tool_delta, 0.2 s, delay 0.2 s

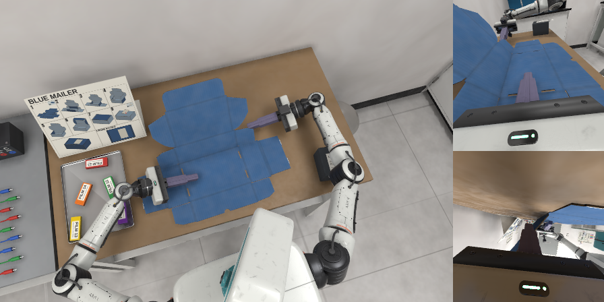R 103 1131 548, -92 31 -23, 24 0 -97, 0. L -110 1163 352, 89 34 31, 33 1 -95, 0. Base. Camera 1181, 1 93 37, 100 -1 0

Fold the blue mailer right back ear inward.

R516541514492500497500 L486502503499496499501 B500500500
